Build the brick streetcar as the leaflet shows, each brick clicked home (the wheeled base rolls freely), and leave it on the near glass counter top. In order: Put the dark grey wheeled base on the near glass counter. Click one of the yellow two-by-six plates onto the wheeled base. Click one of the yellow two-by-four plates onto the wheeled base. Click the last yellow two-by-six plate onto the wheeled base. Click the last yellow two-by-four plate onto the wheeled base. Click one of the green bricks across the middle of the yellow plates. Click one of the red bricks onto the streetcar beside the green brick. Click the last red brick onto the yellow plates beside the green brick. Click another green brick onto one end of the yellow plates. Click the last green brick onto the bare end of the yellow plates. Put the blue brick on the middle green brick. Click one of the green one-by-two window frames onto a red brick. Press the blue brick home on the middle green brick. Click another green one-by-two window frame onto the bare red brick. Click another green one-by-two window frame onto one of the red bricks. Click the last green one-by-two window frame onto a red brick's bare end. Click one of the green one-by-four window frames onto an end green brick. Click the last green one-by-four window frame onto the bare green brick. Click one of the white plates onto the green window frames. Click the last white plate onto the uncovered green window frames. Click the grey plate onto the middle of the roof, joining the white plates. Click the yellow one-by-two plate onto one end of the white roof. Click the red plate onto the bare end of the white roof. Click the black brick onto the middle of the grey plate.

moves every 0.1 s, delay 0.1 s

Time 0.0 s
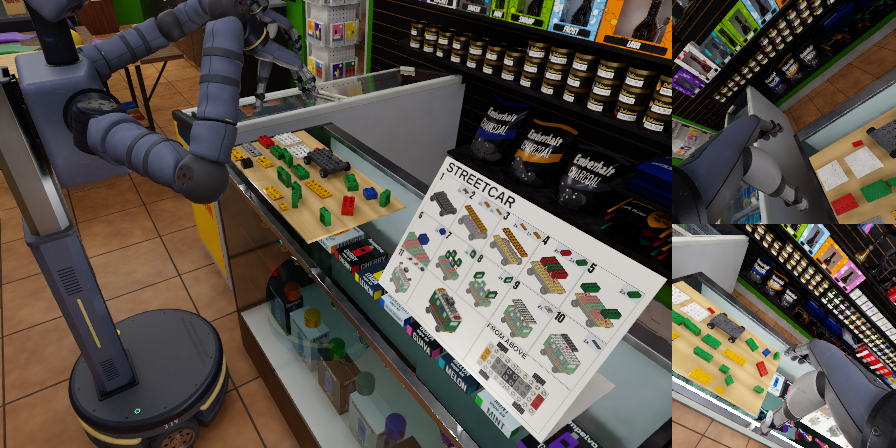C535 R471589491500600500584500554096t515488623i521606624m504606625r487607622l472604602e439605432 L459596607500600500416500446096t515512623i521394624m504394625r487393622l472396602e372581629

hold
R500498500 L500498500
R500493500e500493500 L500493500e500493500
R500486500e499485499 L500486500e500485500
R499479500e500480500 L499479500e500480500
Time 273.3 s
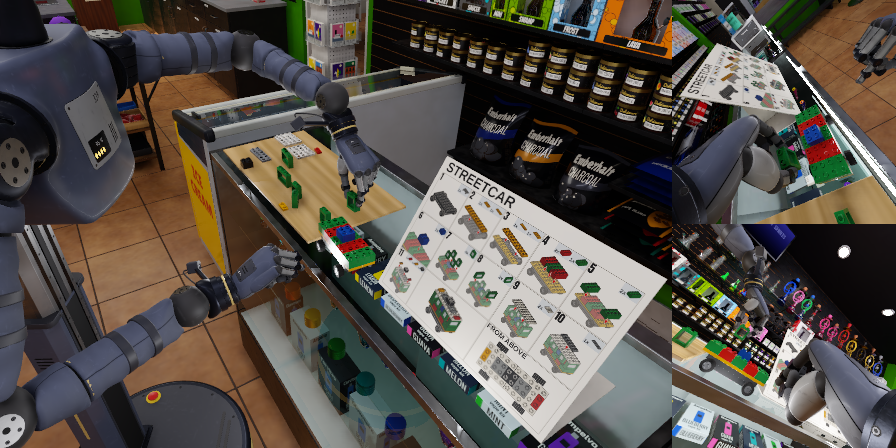C535 R481652424577550539545414523000t521544580i518547624m506543574r490540566l478539560e390638332 L509639468500600499445501584016t515475624i515434625m506455562r490457556l478458551e443578546

L498516497500504500500
L499510499
L499504500
hold
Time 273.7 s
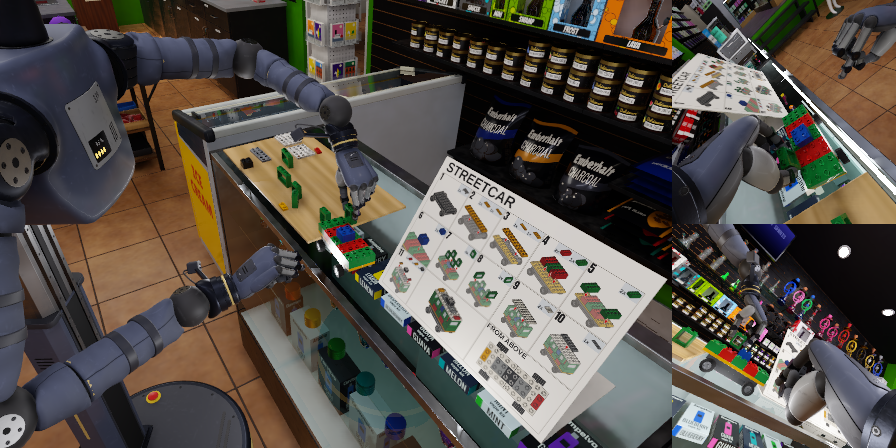C535 R481652424577550539545414523000t521544580i518547624m506543574r490540566l478539560e390638332 L508645466500600498454501589016t515475624i515434625m506455562r490457556l478458551e444582544

hold
L499500497501501501500t500488497
L499501495501503502500
L499502494
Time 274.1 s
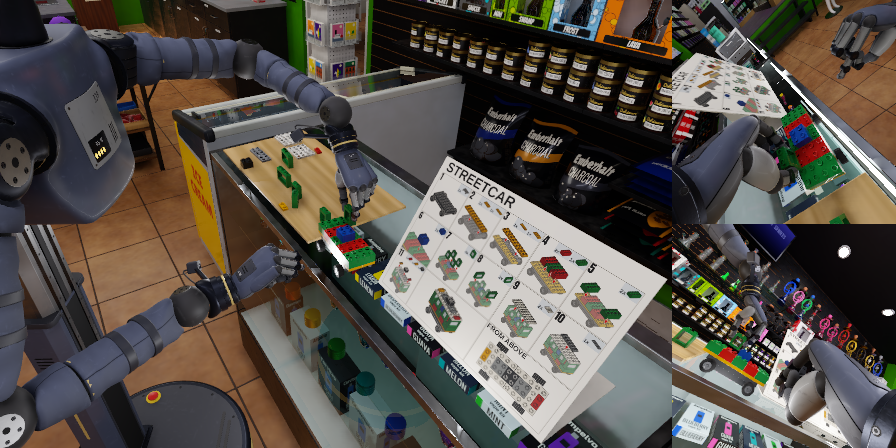C535 R481652424577550539545414523000t521544580i518547624m506543574r490540566l478539560e390638332 L508645465499600499455500589016t515475624i515433625m506455562r490457556l478458551e444582544

L499502496
L499502498
L499502499
L499502500
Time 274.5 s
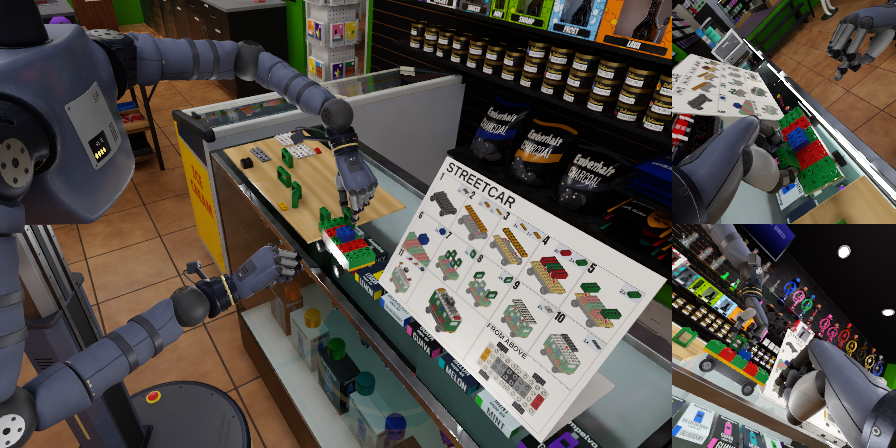C535 R481652424577550539545414523000t521544580i518547624m506543574r490540566l478539560e390638332 L507646464498600499456500590015t515475624i515433625m506455562r490457556l478458551e445583542

L500502500
L500502500
hold
hold
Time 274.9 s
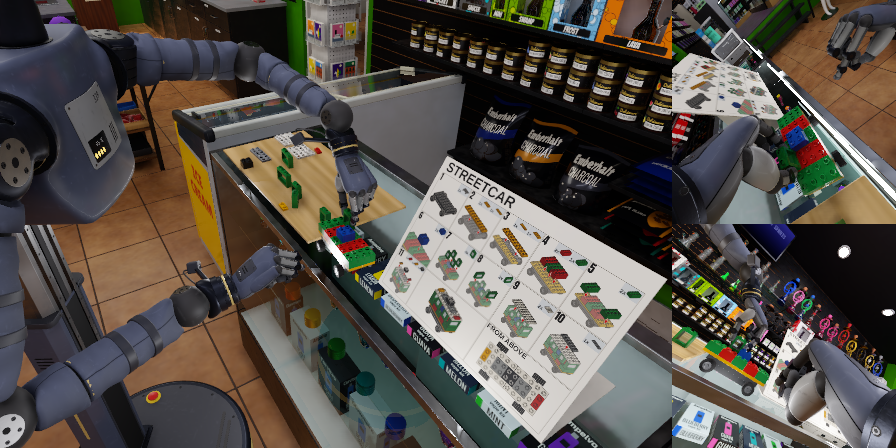C535 R481652424577550539545414523000t521544580i518547624m506543574r490540566l478539560e390638332 L507647464498600499456500590015t515475624i515433625m506455562r490457556l478458551e445583542

hold
hold
hold
hold
Lt501483495i503517495m500500501
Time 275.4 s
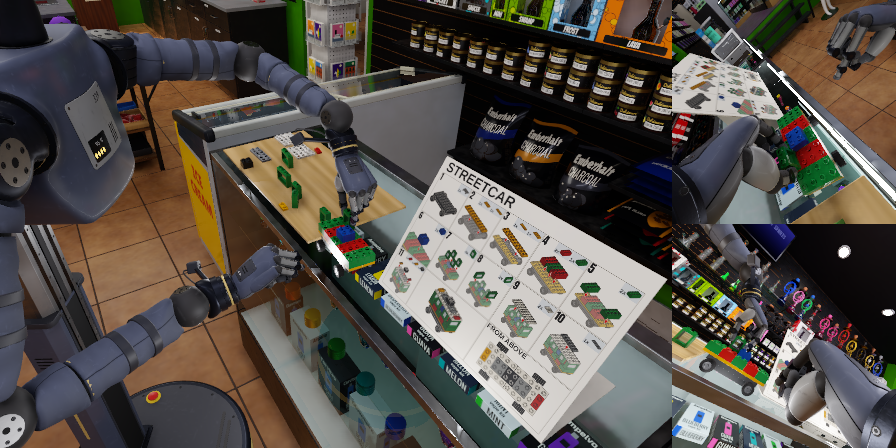C535 R481652424577550539545414523000t521544580i518547624m506543574r490540566l478539560e390638332 L507647464498600499456500590015t515475624i515433625m506455562r490457556l478458551e445583542

L500501500t502478493i504522492
L500503500t502478493
L500504500t502477493i504523492
L500506500i503523492m500500499e501499499
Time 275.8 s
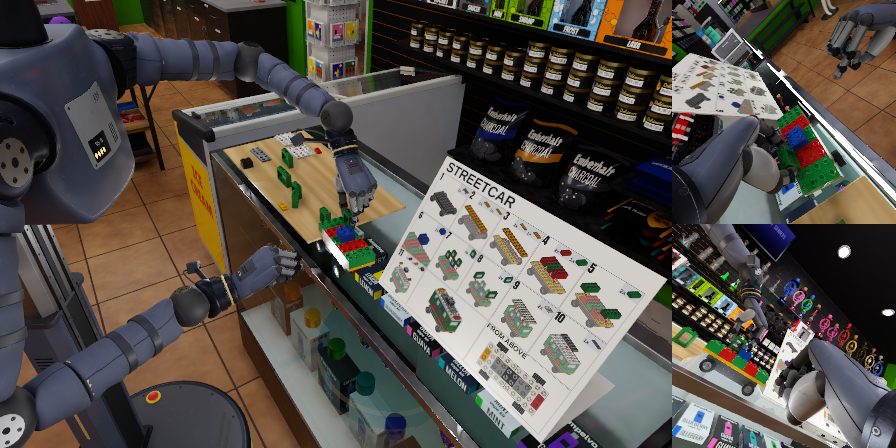C535 R481652424577550539545414523000t521544580i518547624m506543574r490540566l478539560e390638332 L507648464499600499456500590015t515474624i516434625m506455563r490457556l478458551e445584542

L499508501
L499507501
L501507502
hold
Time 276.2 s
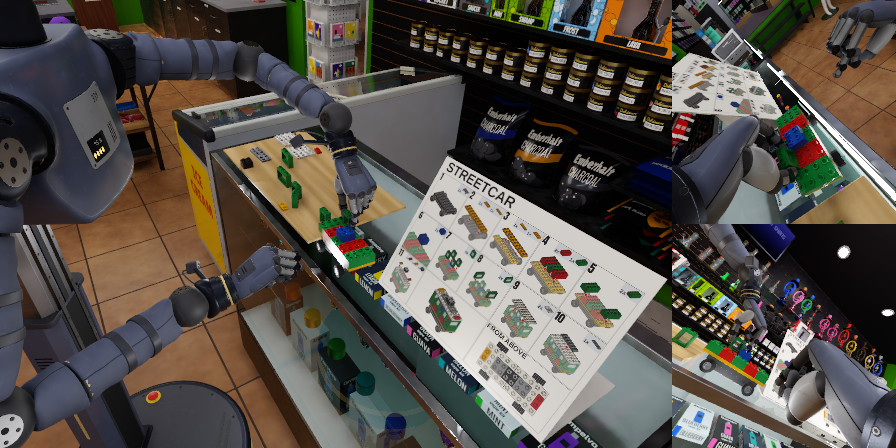C535 R481651424577550539545413523000t521544580i518547624m506543574r490540566l478539560e390638332 L507648464499600499456500590015t515474624i515434625m506455562r490457556l478458551e445583542

hold
hold
L500507501
L498507501
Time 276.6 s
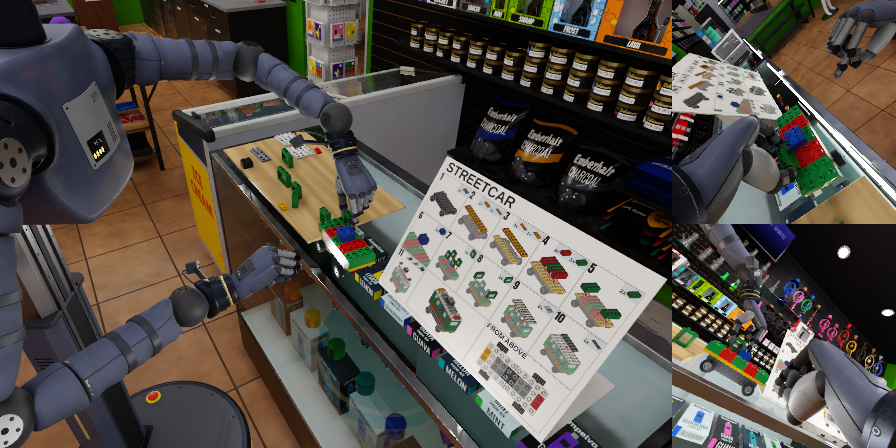C535 R481651424577550539545413523000t521544580i518547624m506543574r490540566l478539560e390638332 L507648464499600499456500590015t515474624i515434625m506455562r490457556l478458551e445583542

L499507501
L500506502
L500505501
L500503501
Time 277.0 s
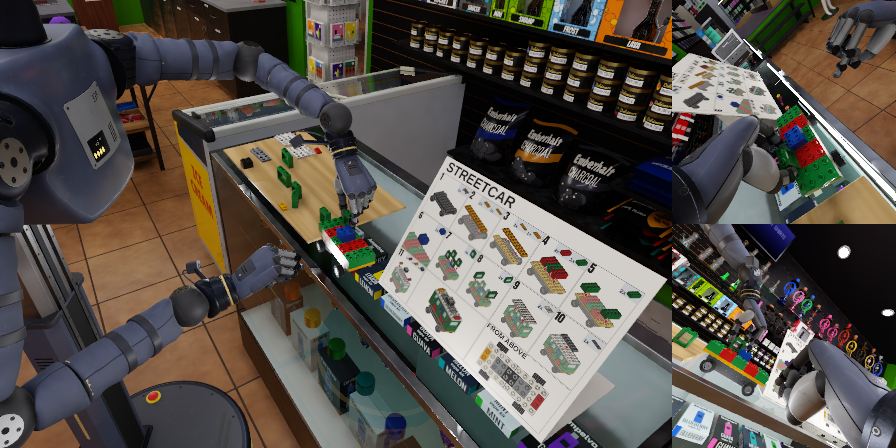C535 R481651424577550539545413523000t521544580i518547624m506543574r490540566l478539560e390638332 L507648464499600499456500590015t515474624i515434625m506455562r490457556l478458551e445583542

L501502501
L501501500
hold
hold
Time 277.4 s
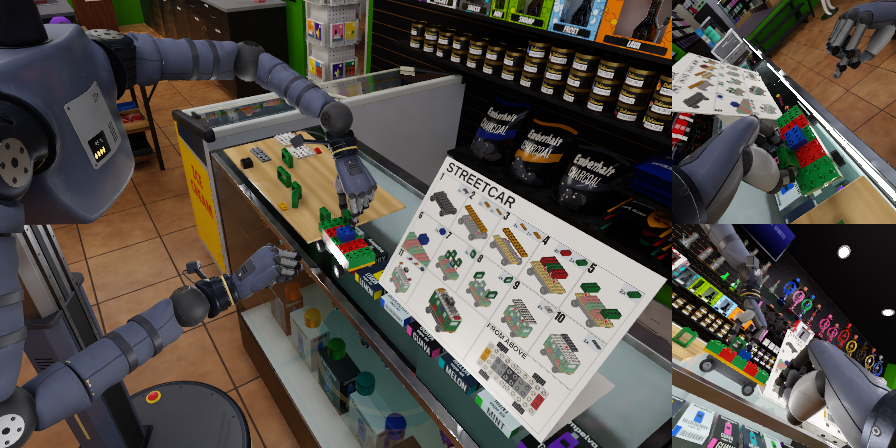C535 R481652424577550539545413523000t521544580i518547624m506543574r490540566l478539560e390638332 L507648464498600499456500590015t515474624i515434625m506455562r490457556l478458551e445583542

hold
L500501501t502482495i503517495
Lt501494499i501506499
Lt500501500i500499500
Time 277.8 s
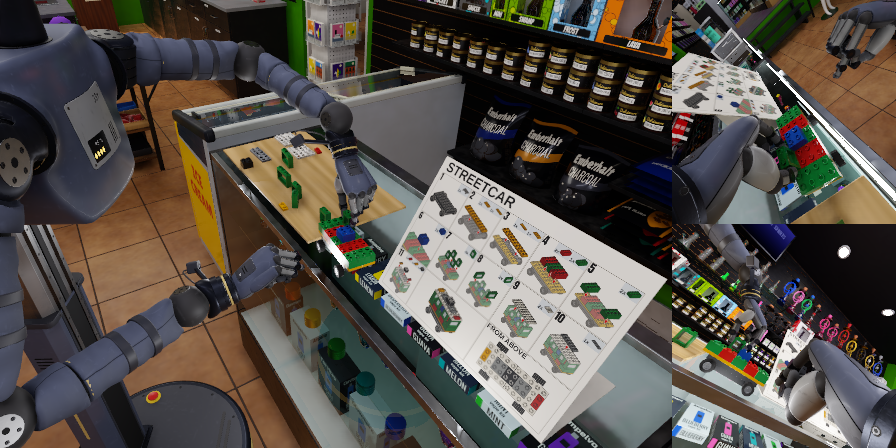C535 R481651424577550539545414523000t521544580i518547624m506543574r490540566l478539560e390638332 L507648464498600499456500590015t515474624i515434625m506455562r490457556l478458551e445583542

Lt500502500i500498500
Lt500503500i500497500
Lt500504500i500496500
Lt500505500i500495500m500501505r500502504l501502502
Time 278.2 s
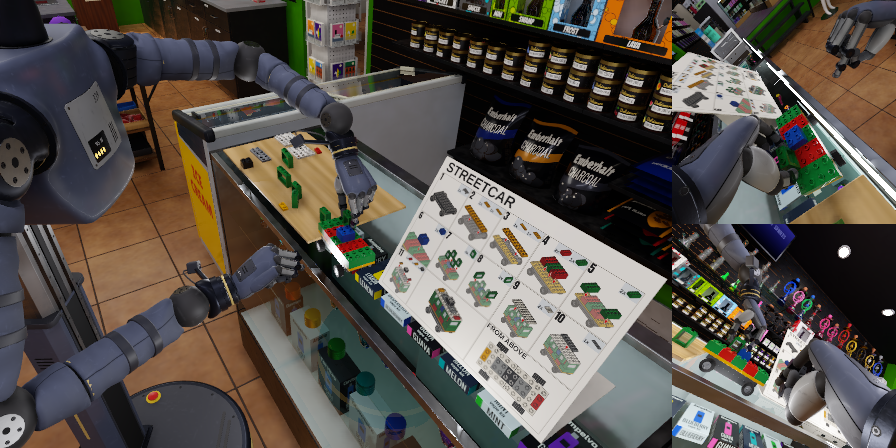C535 R481652424577550539545414523000t521544580i518547624m506543574r490540566l478539560e390638332 L507649464498600499456500590020t515478624i515430625m506455562r490457556l478458551e445583542

Lt500503500m500501506r500501504l500501503
Lt500501500m500500506r500502507l501502506
Lm500500506l500501504
Lm500500506r500500503l500500502
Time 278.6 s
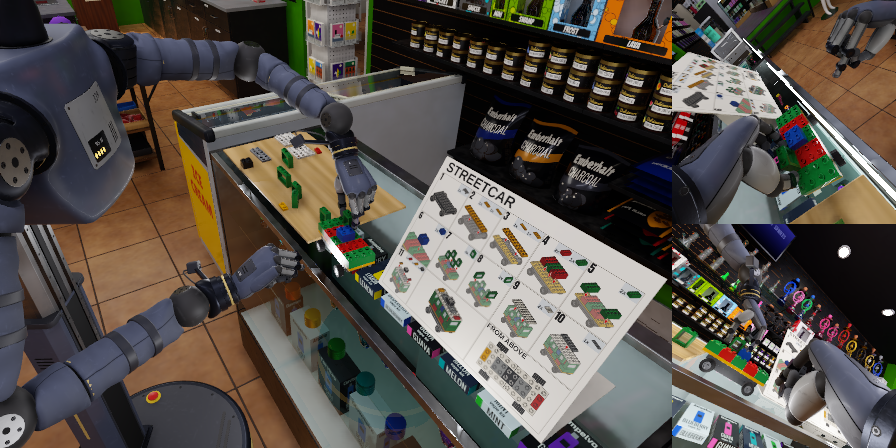C535 R481652424577550539545414523000t521544580i518547624m506543574r490540566l478539560e390638332 L507648464498600499456500590025t515481624i515426625m506456569r490459562l478460556e445583542

L500498500r500500502l500500502
L500496500r500500502
L500492500
L500489499r500500501l501500501
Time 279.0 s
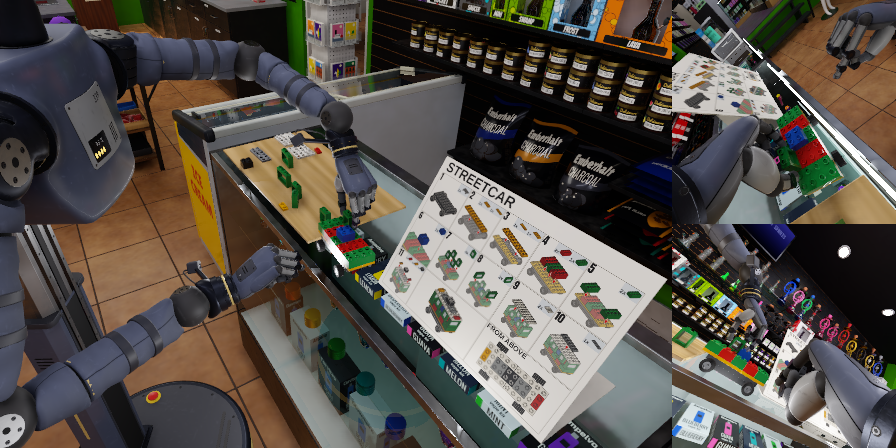C535 R481652424577550539545414523000t521544580i518547624m506543574r490540566l478539560e390638332 L507647464498600499456500590025t515481624i515426625m506456574r490460565l478461558e445583542

L499486497
L498485493
L497488486501500499500
L497492481
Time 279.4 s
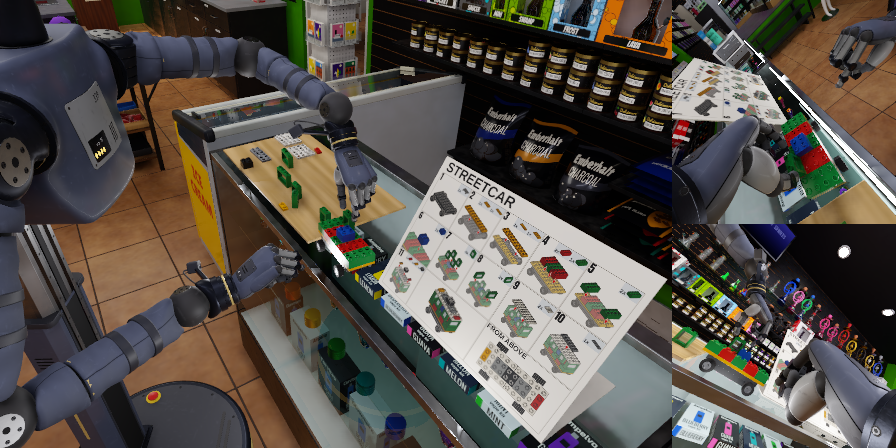C535 R481652424577550539545414523000t521544580i518547624m506543574r490540566l478539560e390638332 L507641462499600499456500590025t515481624i515426625m506456574r490460566l479461559e445581542

L496497481500501499500
L497499484e506497493
L498500490500500500500
hold
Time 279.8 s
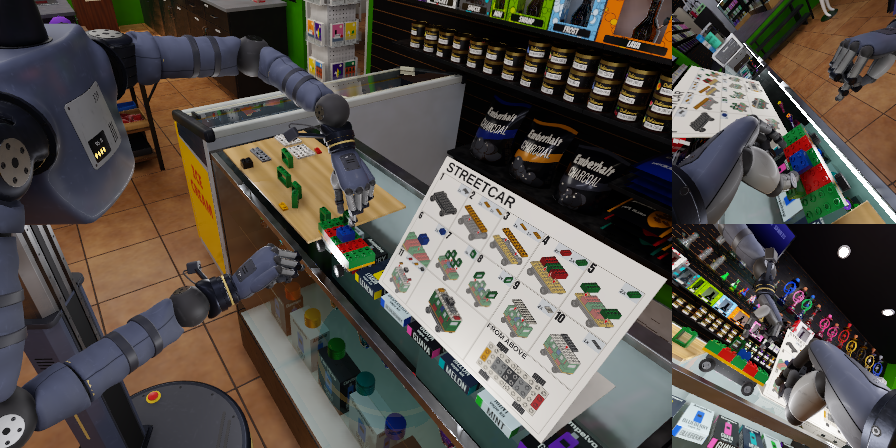C535 R481652424577550539545414523000t521544580i518547624m506543574r490540566l478539560e390638332 L505640454500600500457500590025t515481624i515426625m506456574r490460566l479461559e448579539

hold
hold
L500501501t500495500i500505500
hold
L500503500i500505500
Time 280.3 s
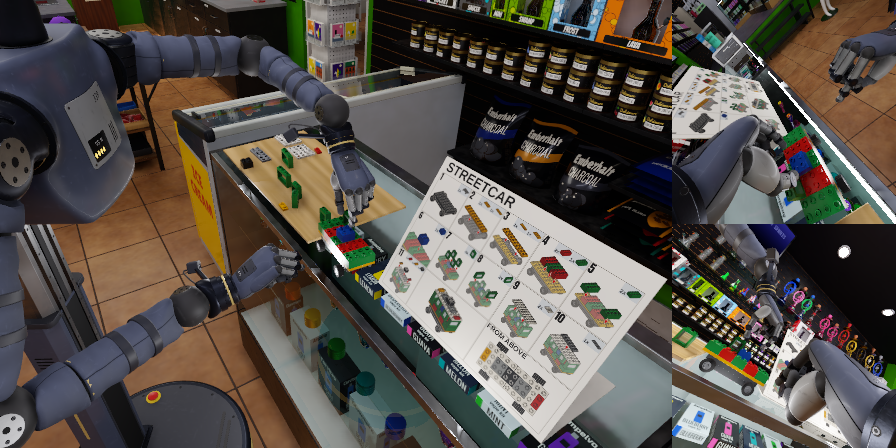C535 R481652424577550539545414523000t521544580i518547624m506543574r490540566l478539560e390638332 L505640454500600500457500590021t515478624i515428626m506456574r490460566l479461559e449579539

L500506500t500496500i500506500
L499508500
L500509500t500496500i500506500
L500509500t500496500i500506500
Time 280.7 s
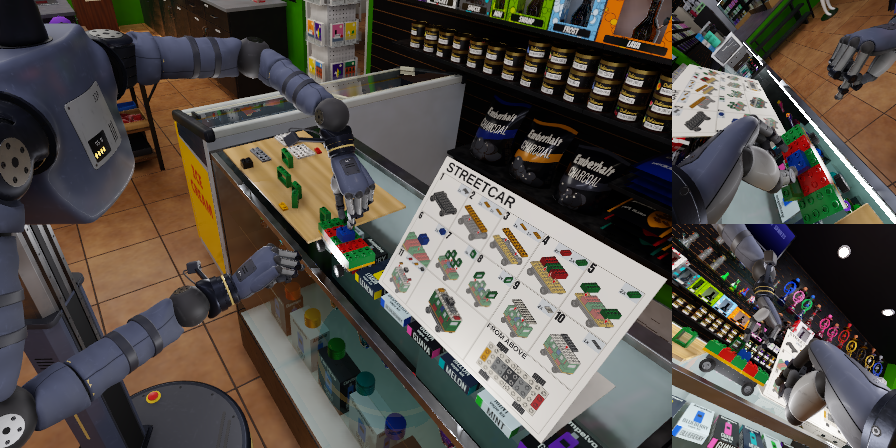C535 R481652424577550539545414523000t521544580i518547624m506543574r490540566l478539560e390638332 L505643454500600500457500590014t515474624i515434626m506456574r490460566l479461559e449580539

L499508500t500496500i501506500
L499506500t500496500i501506500
L500505500t500496500
L500505500t500496500i500503500
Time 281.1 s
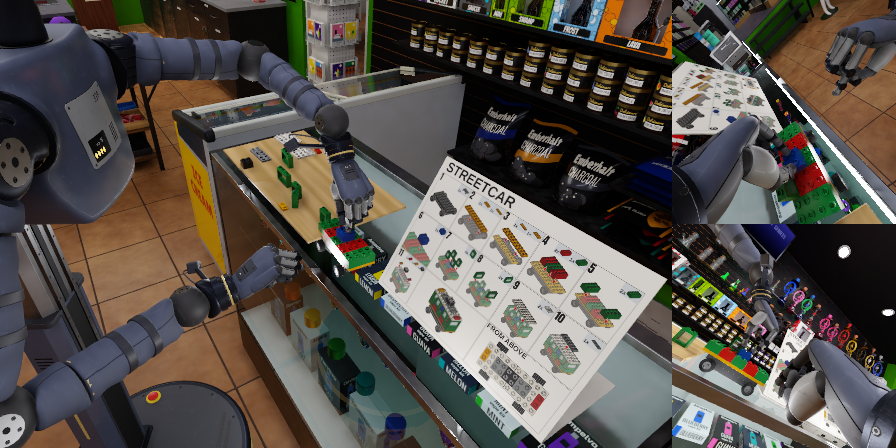C535 R481652424577550539545414523000t521544580i518547624m506543574r490540566l478539560e390638332 L505646455500600500457500590005t515469624i516442626m506456574r490460566l479461559e449582538

L500505500t500496500
L499506501t500495500
L499508501t500493498i501507498
L499510502t501483494i503517493m500500497r500500498l500500498
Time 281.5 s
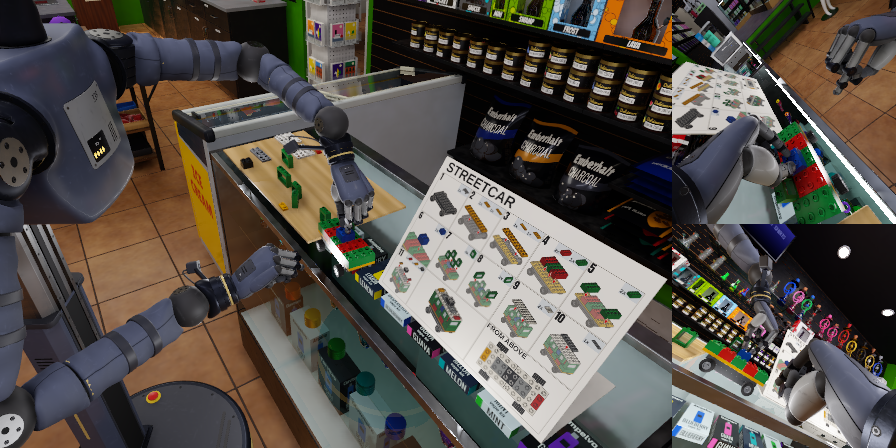C535 R481651424577550539545413523000t521544580i518547624m506543574r490540566l478539560e390637332 L505647454500600499457501590001t515466625i516443626m506456574r490460566l479461559e449583538

L499512502t502478491i504522490r500500497
L499512503t502482493i504519492m500500497l501500497
Lt502484494i503517493m500500497r500500497
L500509502t502485495i503516494m500500497r500500497l501499498
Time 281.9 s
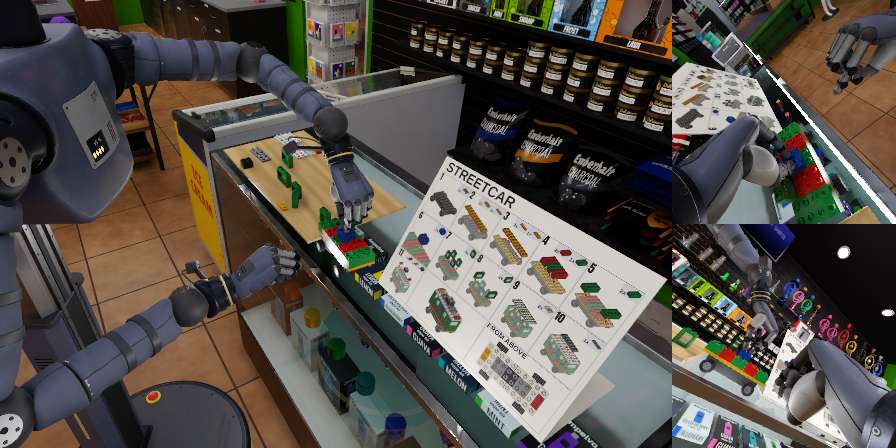C535 R481651424577550539545413523000t521544580i518547624m506543574r490540566l478539560e390637332 L505647454501600499457501590000t515465624i516446625m506456571r490460563l479461556e449583538

L500507502t501486496i502514495m500500497l500500498
L499504501m500500497r500500497l500500498
L500502501t501488497i502511496m500500497l500500498
L501499501t501491497i502508497m500500497r500499497l500499498
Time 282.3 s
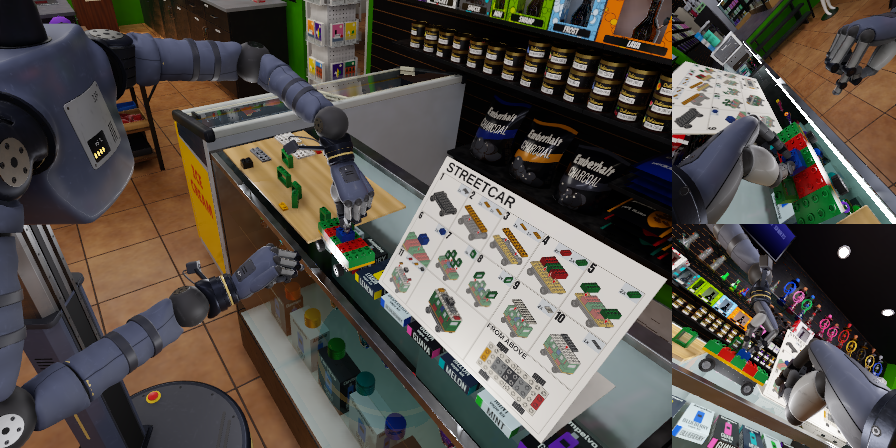C535 R481652424577550539545413523000t521544580i518547624m506543574r490540566l478539560e390638332 L505647454500600500457500590000t515466624i516446625m506456567r490460559l479460554e449583538

L501496501t500493498i501506498
L500492500t500495498i501505498r500498499
L499488500t500497499i500503499m500500501r500499501l500500501
L499485500t500498499i500502499m500500503r500500502l500500502
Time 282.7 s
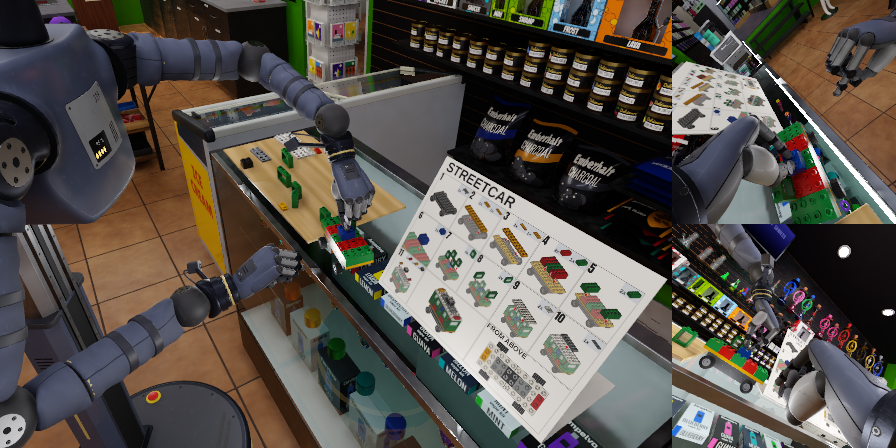C535 R481652424577550539545414523000t521544580i518547624m506543574r490540566l478539560e390638332 L505645454500600500457500590000t515465624i517447625m506456564r490458557l478459552e449582538

L500485500t500497499i500503499m500500504r500501503l501501503e501491501
L500491500t500500501i499495501m500500509r500501508l501502506e501491501
Lt500500501e500496501
hold
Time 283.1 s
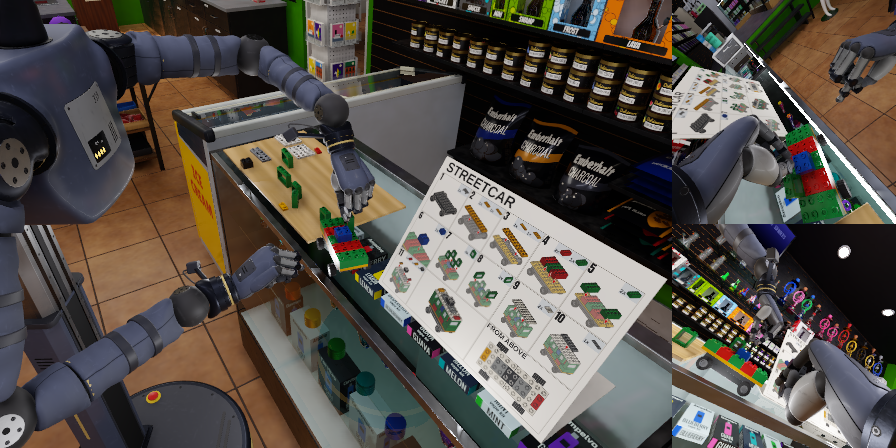C535 R481652424577550539545414523000t521544580i518547624m506543574r490540566l478539560e390638332 L505640454500600500457500590000t515463624i516446625m506457572r490460564l479461557e449579539

Lm500500501r500500501l500500501
Lt500504500i499495500
Lt500513500i499487500
Lt500518500i499483500
hold
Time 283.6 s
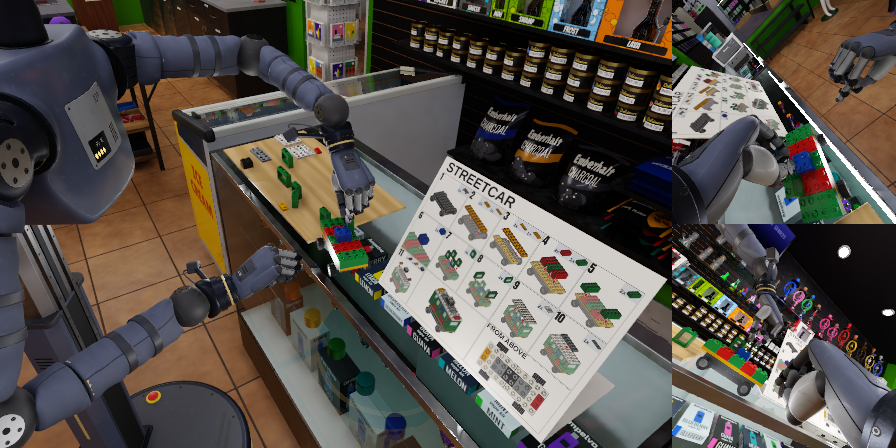C535 R481652424577550539545414523000t521544580i518547624m506543574r490540566l478539560e390638332 L505640455500600500457500590005t515467624i515439626m506456574r490460566l479461559e449579539

Li500493500
hold
hold
hold
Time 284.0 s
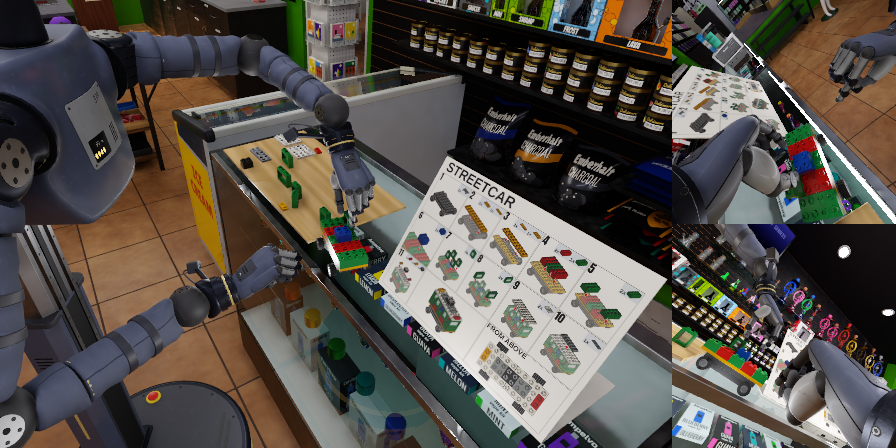C535 R481652424577550539545414523000t521544580i518547624m506543574r490540566l478539560e390638332 L505640455500600500457500590025t515481624i515425626m506456574r490460566l479461559e449579539

L500501500
L498506499500502500500
L496512499500505500500
L496518500500508500500
L498521500500510499500
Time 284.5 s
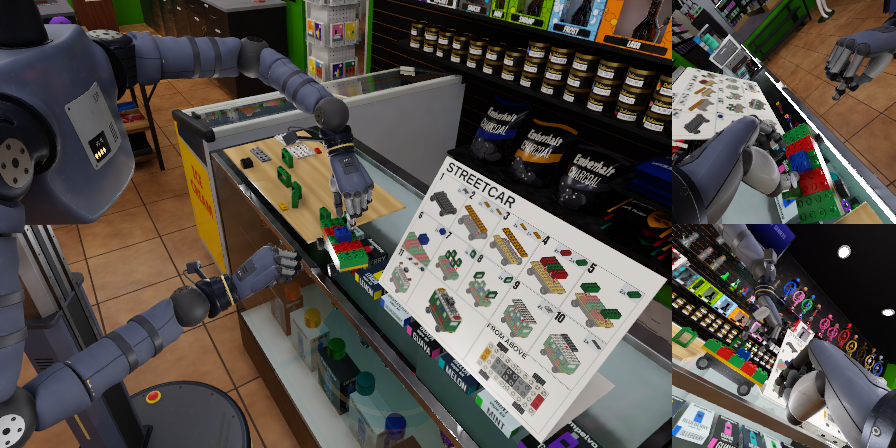C535 R481652424577550539545414523000t521544580i518547624m506543574r490540566l478539560e390638332 L505643454500600500460500592026t515481624i515425626m506456574r490460566l479461559e449580539

L498519500500508500500
L499514500500505500500
L500507500
L500502500500501500500
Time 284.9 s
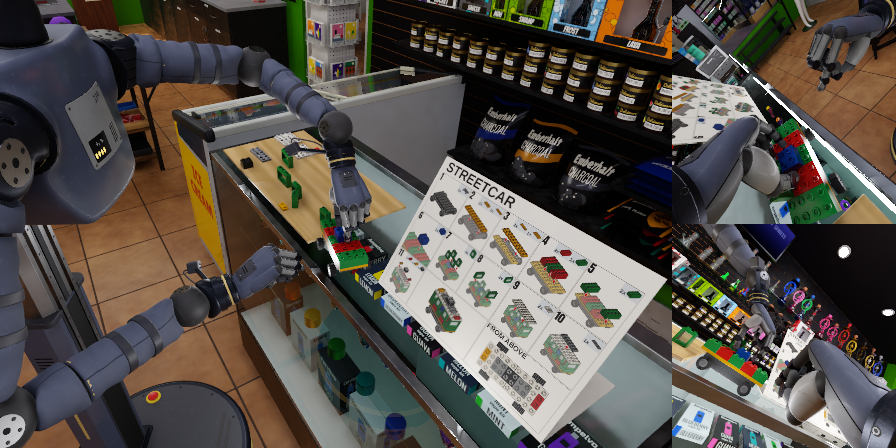C535 R481652424577550539545414523000t521544580i518547624m506543574r490540566l478539560e390638332 L504650454500600500470500596026t515481624i515425626m506456574r490460566l479461559e449585537

hold
hold
Lt500495500i500505500
Lt500494500i500506500
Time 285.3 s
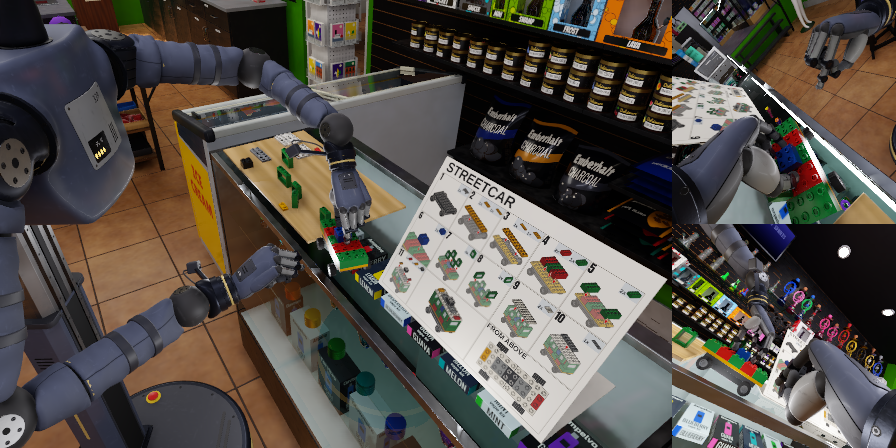C535 R481652424577550539545414523000t521544580i518547624m506543574r490540566l478539560e390638332 L504651454500600500471500596026t515481624i515425626m506456574r490460566l479461559e449586537

Li500506500
Lt500494499i500507498
Lt501493499i501508498m500500498r500500498l500499499
L500501500t501492498i501508498m500500497l500499498
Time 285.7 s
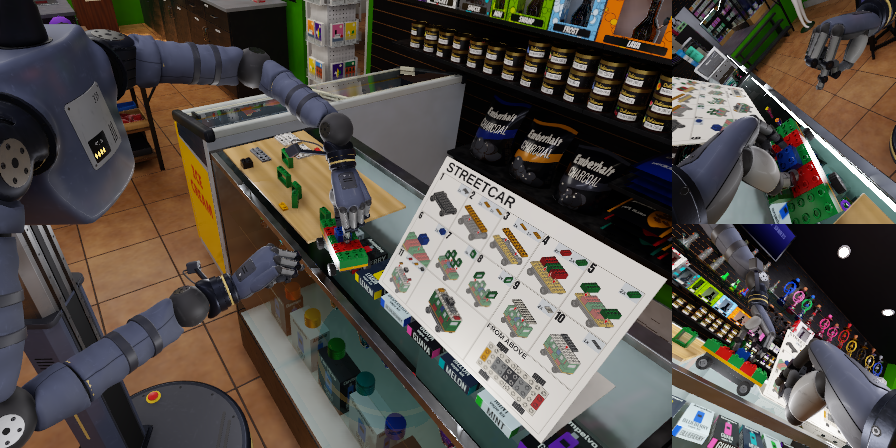C535 R481652424577550539545414523000t521544580i518547624m506543574r490540566l478539560e390638332 L504651454500600500471500596019t515478624i515430625m506456574r490460566l479461559e449586537

Lt501492499i501507499r500500497
Lt500492499i500508499m500500498l500500498
Lt501491498i501509498
L501501499500496500500t500489497i501512497m500500498r500500499
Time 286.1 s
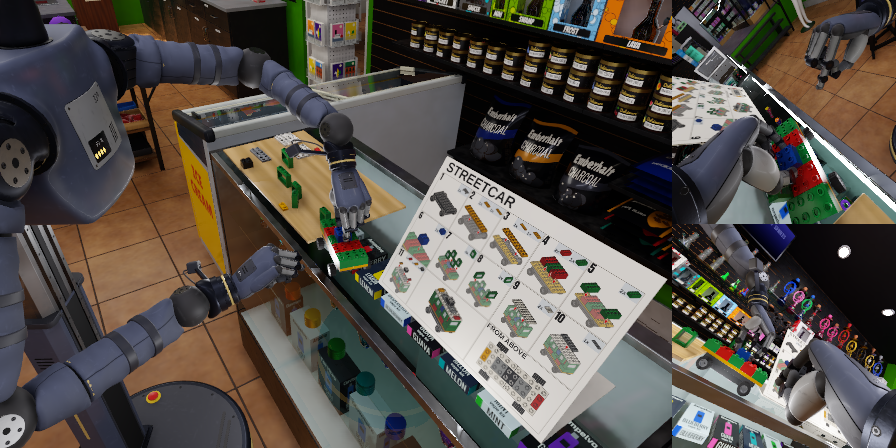C535 R481652424577550539545414523000t521544580i518547624m506543574r490540566l478539560e390638332 L504651454500600500471500596015t515475624i515432625m507456571r490460563l478460557e449586537

L502501498500491500500t501487497i502513497
L502501498500489500500t502486497i502514497r500499499
L502500498500489500500t503484496i502514496m500500499r500499499l501499499
L502501499500490500500t504483496i502515496
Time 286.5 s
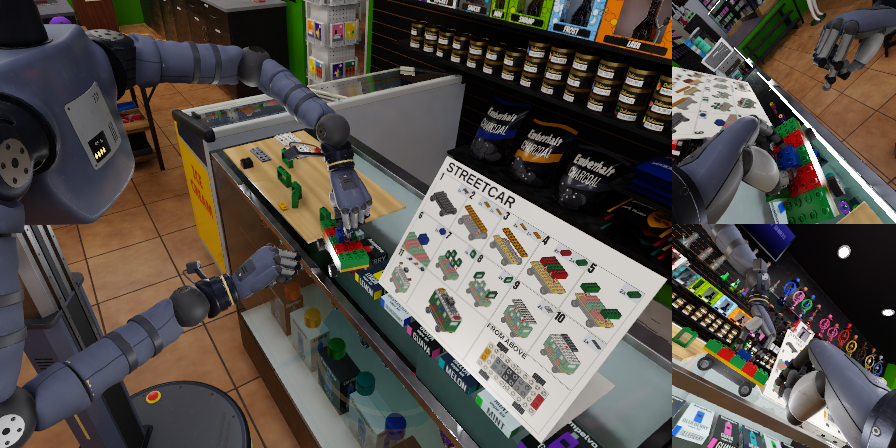C535 R481652424577550539545414523000t521544580i518547624m506543574r490540566l478539560e390638332 L504651453500600500462500592015t513475624i516434625m507456569r490459562l478461556e449585537

L502501499500489500500t505482496i501516495m500500499r500500499e501495500
L502501498500489500500t505481495i501517495m500500499l500500499
L501501497500490500500t507480494i502518494m500500499r500500498
L501501498500494500500t507478494i503519494m500500499l500500499
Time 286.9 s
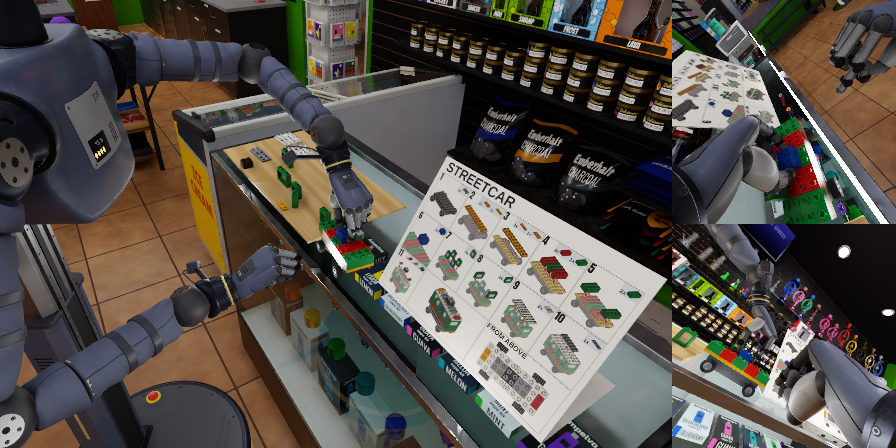C535 R481651424577550539545414523000t521544580i518547624m506543574r490540566l478539560e390637332 L505651453500600500448500585015t512475624i515434625m507456568r490459561l479460555e449583537

Li503520493m500500498l500500499
Lt507477493i502521492r499499498l500499499
Lt508476493i502522492m500499498l500499499
Lt508474492i503523492l500499499
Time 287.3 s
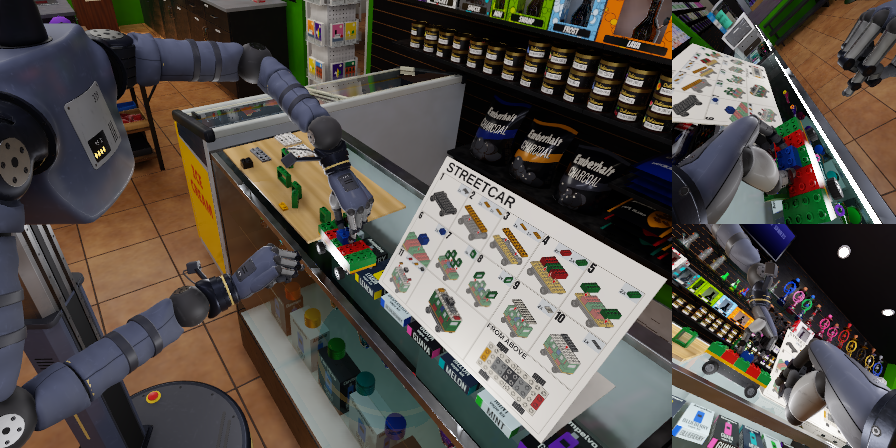C535 R481652424577550539545414523000t521544580i518547624m506543574r490540566l478539560e390637332 L506651452500600500444500583014t512474624i516434625m507456566r490459559l478459554e449583537

Lt509473491i504524491m500499498r500499499l500500499
L499501500t507479494i503519494m500500499
L499501500499499500500t502493499i500507499m500501500r500501500
Lt499501500i499499500r500501501l500500501
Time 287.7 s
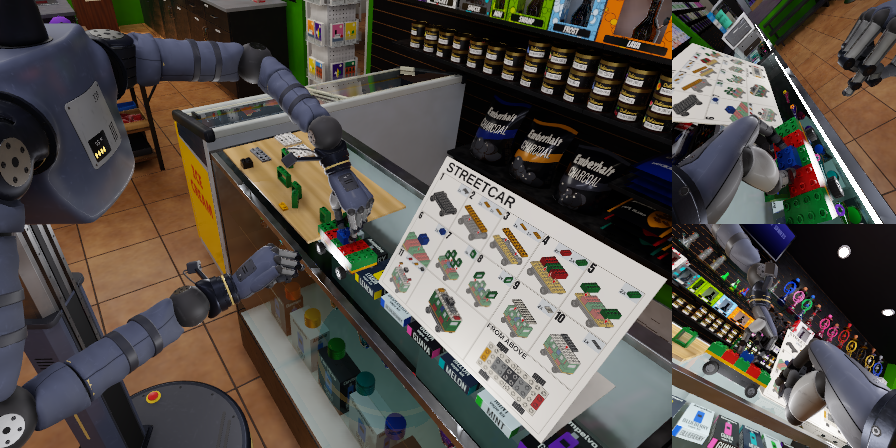C535 R481652424577550539545414523000t521544580i518547624m506543574r490540566l478539560e390637333 L506651452500600500444500583015t513474624i516434625m507455564r490457558l478459553e449583537

L499500500t500503500i500498500m500500501
L499498500t501503500i500497500
L500493500t501504500i500497500
L500487500t502505500i500495500m500501504r500500502l501501502
